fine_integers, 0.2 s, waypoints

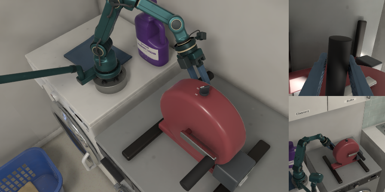R 399 124 169, 57 0 -82, 82 0 57, 35. Camera 702 -348 805, -51 38 -77, 67 74 -8
39900,12404,16928,18777,18812,5852,3462

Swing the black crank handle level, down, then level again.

39616,12392,17128,18777,18812,5852,7462
